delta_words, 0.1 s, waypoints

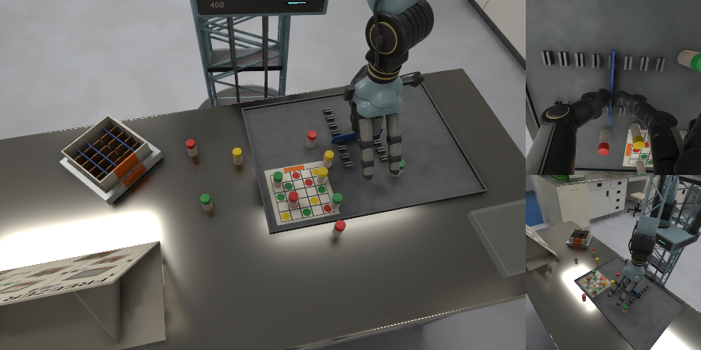R 227 659 513, 0 100 0, 21 0 -98, 5, tips 0 -15 176, 30 124 157, 0 13 178, -30 125 157. Camera 1583, 0 86 51, 100 0 0

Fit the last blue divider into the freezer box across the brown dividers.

R down 6 away 1 tipaway 0 close 1t500500500i500501500m500497501r500500499
